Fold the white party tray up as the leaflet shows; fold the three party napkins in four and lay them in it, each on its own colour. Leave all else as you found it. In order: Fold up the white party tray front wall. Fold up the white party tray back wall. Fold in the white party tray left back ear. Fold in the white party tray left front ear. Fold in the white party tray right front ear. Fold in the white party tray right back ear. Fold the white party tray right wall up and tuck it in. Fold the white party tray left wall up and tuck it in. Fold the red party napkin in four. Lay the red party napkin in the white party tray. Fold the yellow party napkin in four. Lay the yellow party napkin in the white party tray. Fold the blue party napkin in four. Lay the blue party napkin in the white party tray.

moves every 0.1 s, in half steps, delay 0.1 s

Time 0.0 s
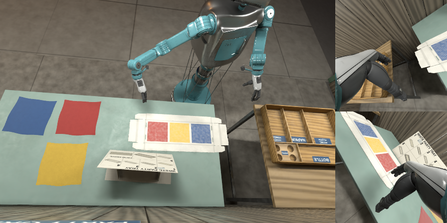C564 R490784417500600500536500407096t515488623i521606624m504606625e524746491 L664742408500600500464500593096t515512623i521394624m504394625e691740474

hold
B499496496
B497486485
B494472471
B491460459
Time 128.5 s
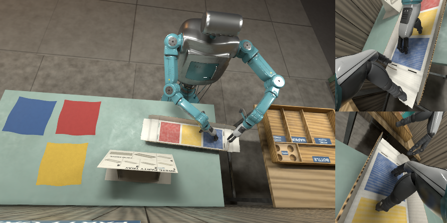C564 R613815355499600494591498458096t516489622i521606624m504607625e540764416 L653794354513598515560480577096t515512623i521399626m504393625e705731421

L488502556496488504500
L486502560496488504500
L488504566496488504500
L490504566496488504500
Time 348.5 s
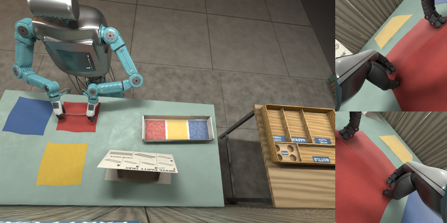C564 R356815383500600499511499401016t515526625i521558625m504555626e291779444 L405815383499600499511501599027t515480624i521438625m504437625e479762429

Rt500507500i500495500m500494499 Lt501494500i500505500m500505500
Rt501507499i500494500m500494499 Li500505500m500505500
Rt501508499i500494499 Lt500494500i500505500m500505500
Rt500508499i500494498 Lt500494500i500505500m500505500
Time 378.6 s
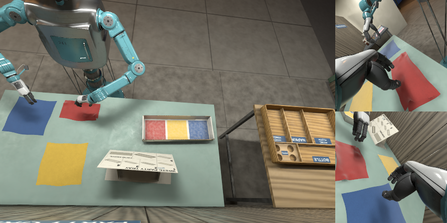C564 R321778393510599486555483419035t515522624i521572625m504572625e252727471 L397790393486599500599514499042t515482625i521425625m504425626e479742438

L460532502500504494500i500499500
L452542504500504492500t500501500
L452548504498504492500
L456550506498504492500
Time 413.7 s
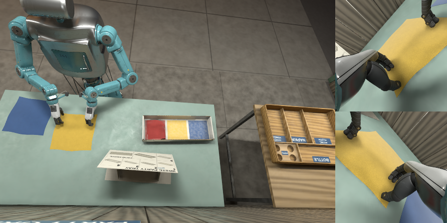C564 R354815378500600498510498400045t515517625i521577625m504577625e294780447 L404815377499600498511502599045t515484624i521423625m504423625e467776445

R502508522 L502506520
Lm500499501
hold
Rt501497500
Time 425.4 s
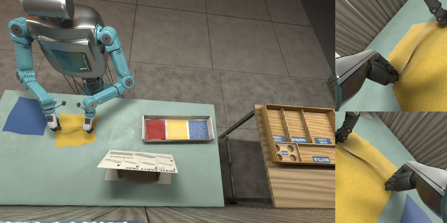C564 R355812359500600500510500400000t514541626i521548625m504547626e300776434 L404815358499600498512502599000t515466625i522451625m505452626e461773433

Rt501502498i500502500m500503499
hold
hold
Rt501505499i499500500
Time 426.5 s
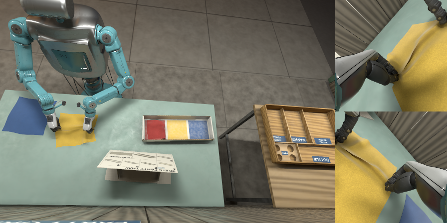C564 R355812359500600499510499400000t514540625i521548625m504550625e300776434 L404815358499600498512502599000t515466625i522451625m505452626e461773433

Rt502499500i500506502m500505501
R500500496t501486501i501517503m500516502
R500500492t502477500i501527502m501527501
R502500486t501474499i500527500m501526499
R502500486i499520497
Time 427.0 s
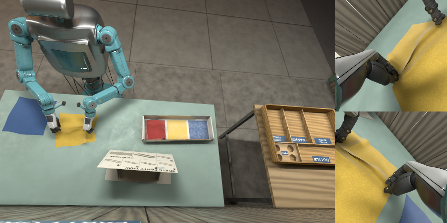C564 R355812358500600499510499400019t515529626i522562628m503565627e300775433 L404815358499600498512502599000t515466625i522451625m505452626e461773433

R504500486
R502502488
R502502490
R500506494
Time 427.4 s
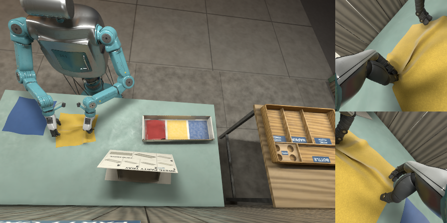C564 R355812355500600500510500400055t515512625i521582626m504581625e302774431 L404815358499600498512502599000t515466625i522451625m505452626e461773433

R500516498
R500520500
R500518500
R500514500
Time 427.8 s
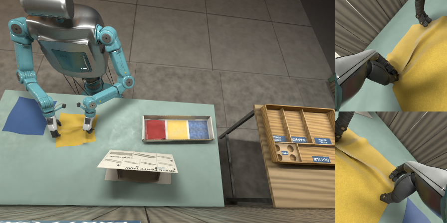C564 R355814355500600499510499400056t515511625i521582625m504582625e302775432 L404815358499600498512502599000t515466625i522451625m505452626e461773433

R500514500
Rt500501500
hold
R498512500
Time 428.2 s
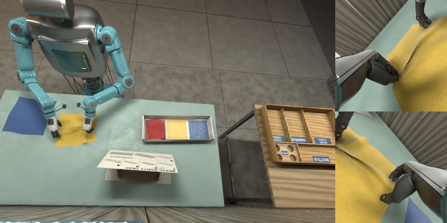C564 R355815355500600499510499400056t515511624i521582625m504581625e302775432 L404815358499600498512502599000t516466625i522451625m505452626e461773433

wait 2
Rt500505500i500496500m500497500
Ri500495500m500495500
hold
Rt500505500i500495500m500496500
Ri500495500m500496500
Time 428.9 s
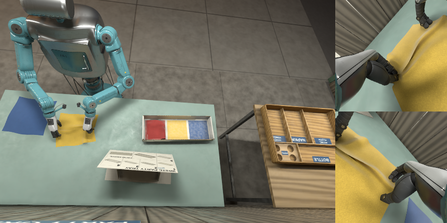C564 R355815355500600500510500400051t515512624i521578625m504577625e302775432 L404815358499600498512502599000t516466625i522451625m505452626e461773433

Rt501505500i500495500m500496500
Rt501505500i500495500m500496500
Rt501505500i500495500m500496500
Rt501505500i500495500m500496500
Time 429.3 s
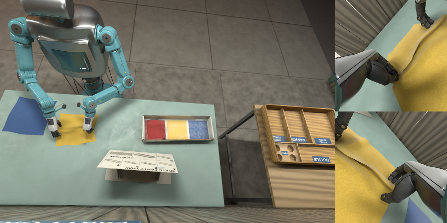C564 R355815355500600499510499400045t515513624i521573626m504573625e302775432 L404815358499600498512502599000t516466625i522451625m505452626e461773433

Rt500506500i500494500m500496500
Ri500494500m500496500
Rt500506500i500494500m500496500
Rt501506500i500494500m500496500
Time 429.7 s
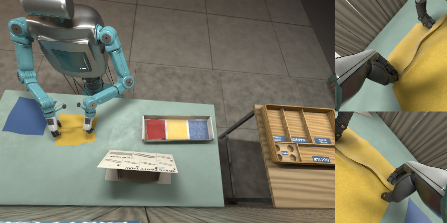C564 R355815355500600499510499400036t515516624i521567626m504568625e302775432 L404815358499600498512502599000t516466625i522451625m505452626e461773433

Rt501506500i500494500m500496500
Rt501506500i500494500m500496501
Rt500506500i500494500m500496501
Rt500506500i500494500m500495500
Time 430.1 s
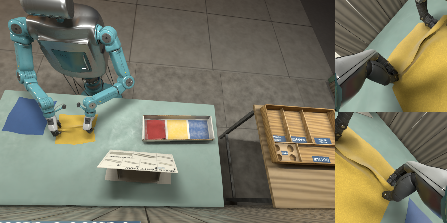C564 R355815355500600499510499400026t515520625i521560626m504563625e302775432 L404815358499600498512502599000t516466625i522451625m505452626e461773433

Rt500507500i500494500m500494500
Rt500507500i500493500m500495500
Rt500507500i500493499m500495500
Rt501508500i500493499m500494500
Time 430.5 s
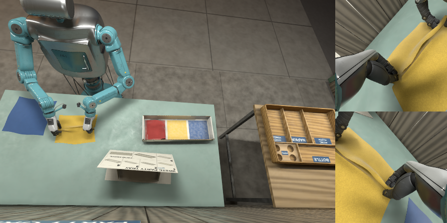C564 R355815355500600499510499400014t515526625i521553626m504557626e302775432 L404815358499600498512502599000t516466625i522451625m505452626e461773433

Rt501503500m500494500
R498514500t501502499m500494499
Rt501505499i500502501m500499500
Rt501510498i500499500m500499499
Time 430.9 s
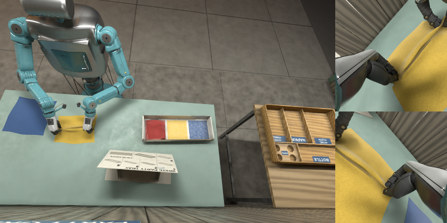C564 R355815355500600499510499400005t515528625i521547624m504550626e302775432 L404815358499600498512502599000t515466625i522451625m505452626e461773433

Rt501513498i500497499m500499499
Rt501512497
Ri500496499m500498499
hold
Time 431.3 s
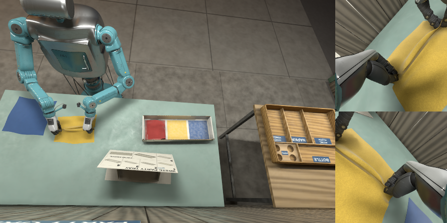C564 R355815355500600499510499400001t515533624i521547625m504550625e302775432 L404815358499600498512502599000t515466625i522451625m505452626e461773433

hold
Rt501510498m500497499
Ri499497499
R498508502 L502508502
R498504502m500497499 L502502500
R498496504498502500500t501510497i499496498 L502494500500500500500
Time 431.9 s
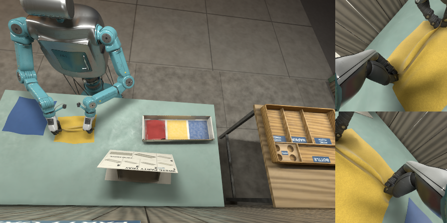C564 R355815355500600499510499400000t515533625i521547625m504550625e302775432 L404815358499600498512502599000t516466625i522451625m505452626e461773433

R498486506e490496502 L500484498498500500500
R498478506496500500500 L500478498496500500500
R500476504i500494498 L500476496
R500478506498500500500 L500478498498500500500
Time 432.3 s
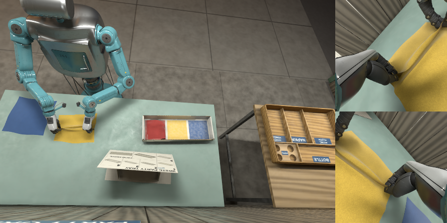C564 R355812355500600498509498400000t515535624i521548625m504549625e301775432 L404812358499600497512503599000t515466625i522451625m505452626e461773433

R498478504498500500500 L500478498498500500500
R498478504496500500500 L500478498498500500500
R500478506 L500478498498500500500
R500478506498500500500 L502478498498500500500
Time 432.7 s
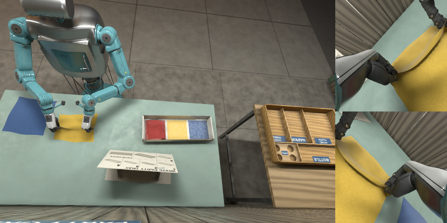C564 R355807356500600495509495401000t515534624i522548625m504549625e300774432 L404807357499600495512505599000t515466625i522451625m505452626e462772432

R498478504496500500500 L502480498498500500500
R498482502 L502484498498500500500
R500488502t501509498 L500488498
L500492498
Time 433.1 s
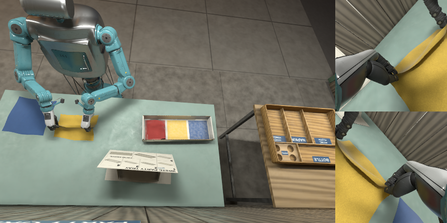C564 R355803357500600493509493401000t515535624i522548625m504548625e299774432 L405803357499600494512506599000t515466625i522451625m505452626e462771431

R502498500
Rm500497499
R500500500
Rt501509498
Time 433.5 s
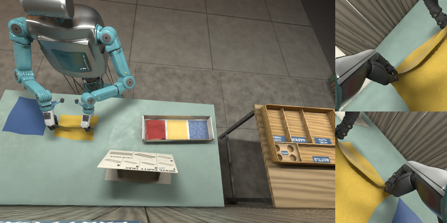C564 R355802357500600493509493401000t515535624i522548625m504548625e299774432 L405802356499600493512507599000t515466625i522451625m505452626e462771431

hold
Ri499494498
Rt501510497i499493497m501496498 L500502500
R500506502 L502506500
R500512502 L502510500
R500518502502500500500 L502516502502500500500
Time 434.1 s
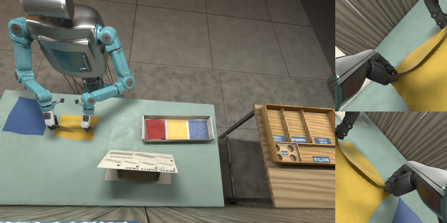C564 R355803358500600493509493401000t515536624i522549625m504549625e299774432 L405802356499600494512507599000t515466625i522451625m505452626e462771431

R500520500 L500520502
R502522500504500500500 L500524502504500500500
R502522500 L500524502
R500522502502500500500 L500522500502500500500
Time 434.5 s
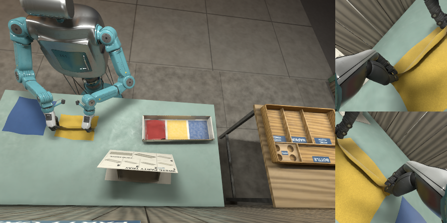C564 R355807358500600496509496401000t515536624i522549625m504549625e300775433 L405807357499600496511504599000t515466625i522451625m505452626e462772432

R500522502502500500500 L498522500502500498500
R500524500504500500500 L498522502504500498500
R500524500 L498522502
R500522500502500500500 L500522502502500500500e502500500
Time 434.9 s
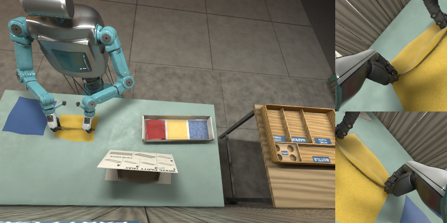C564 R355812358500600498509498400000t515536624i522549625m504549625e300775434 L405811357500600498511502599000t515466625i522451625m505452626e461772432

R500520502502500500500 L502522502502500500500
R500516502504500500500 L502518500
R498514502 L500514500502500500500
L500512502
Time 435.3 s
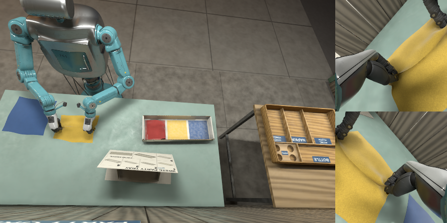C564 R355815358500600499509499400000t515536624i522548625m504548625e301776434 L405814357500600498512502599000t516466625i522451625m505452626e461773433

hold
L500510502502500500500
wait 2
Rt501506498i499497499m500500499 Lt500493498i499502499m499500499
Rt500492500i500513502m499516502 Lt500507500i500486503m499484502
Rt500476501i501530502m499531502 Lt500522500i500470502m499469502
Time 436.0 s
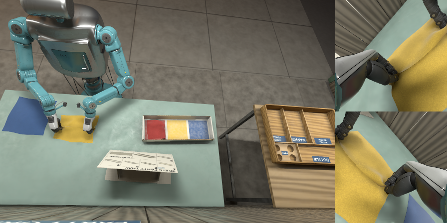C564 R355815358500600499509499400000t515536624i522549625m504549625e301776434 L405815357500600499512501599000t515466625i521450625m504452625e461773432

Rt500471500i500535501m500534501 Lt500528500i500465500m500467501
R498512500t500477500i498530499m501527499 Li499468497m501474498
Rt500485499i497526496m501521497 Li499475495m501476497
Rt501490498i497518495m501515497 Li499484496m501481498
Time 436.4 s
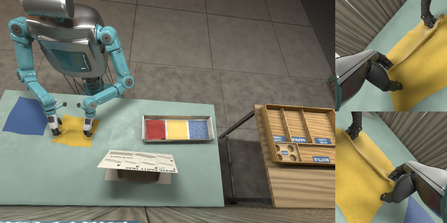C564 R355815358500600499509499400057t515511625i521583626m504584625e301776434 L405815357500600499512501599058t515490625i521415625m504419625e461773433

Rt501491499i500504499m500505499 Li500498500m500492499
Ri501495502m500496501 Lt500503499i501506502m500504501
Rt501499501i502491503m499498502 Lt500503500m499507502
Rt500511501i501490502m500498502
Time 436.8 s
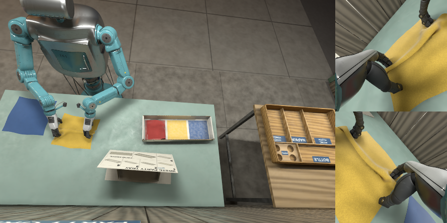C564 R355815358500600500509500400073t515502624i520590625m505591624e301776434 L405815357500600500511500599067t515492624i521410624m505409624e461773432

Rt501520500i500488500m500496501 Lt500503500i500502501m500504501
Rt501527498i499485499m500493500
R498510500t501520498m500492500 Lt500501500
Rt501511499i500493499m500492500 Lm500502500
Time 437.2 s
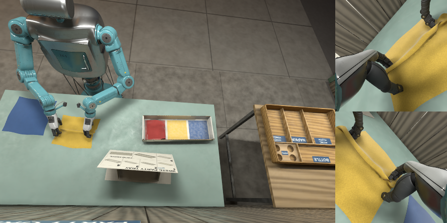C564 R355815358500600500509500400044t515522623i520575625m504587625e301776434 L405815357500600499512501599067t515495624i521413625m504412625e461773432

Rt500502500i500496500m500493500 Lm500502500
Rt500498501m500494500 Lt500499500
Ri500499500 Lm500502501
Rm500497500 Lt500499500
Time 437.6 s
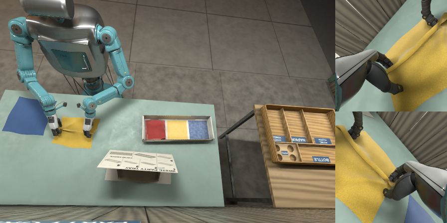C564 R355815358500600499509499400032t516528623i520570625m504579624e301776434 L405815357500600499512501599066t515495624i521413626m504413625e461773432

Rt499496501
Ri501501501
Rm500499501 Lt500498501
Rt499495501
Rt500496501 Lm500501500
Rt500497501m500499500 Lt500498500
R498508502 Li500502500m500502500
R498502502 L502502500t500493500i500505500m500503500
R498494502i500499500 L502494500t501488500i500508500m500505500
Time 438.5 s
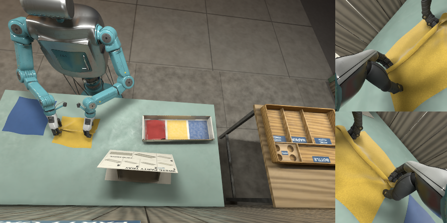C564 R355815358500600499509499400032t515526624i521570625m504576625e301776434 L405815357500600499512501599064t515494625i521413626m504414625e461773432

R500484500 L502484500t501491500
R500478500m500499500 L500478500t500505500i500496500m500496500
R500484500t500493500i500507500m500501500 L500484500i500493500
R500494500t500487500i500513500m500507500
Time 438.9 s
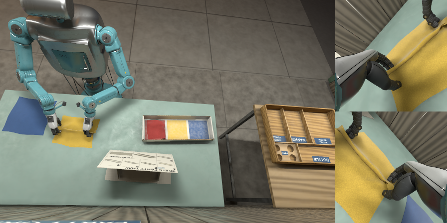C564 R355812358500600500509500400034t515524624i521569625m504576625e301776434 L405812358500600499512501599051t516485625i521420626m504418625e461772432

Rt500484500i500516500m500511500
Rt500489500
hold
Rt500502500i499500500m500499500 Lt500502500m500501500
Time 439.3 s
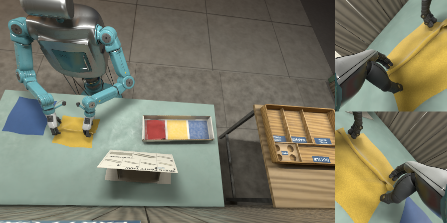C564 R355812359500600500509500400061t515509624i521585626m504585625e301775434 L405811357500600499512501599064t515493625i521413626m504413625e461772432

R502498498t500507500i500495500m500494500 L500498500t500496500i500505500m500506500
R504496496500498500500t500506500i500490500 L500496496500502500500t500490500i500510500m500511500
R512494494498496500500t500505500i500495500m500495500 L502494488500504500500m500505500
R522496490498496500500t500504500i500495500m500495500 L504494478500506500500t500498500i500505500m500505500
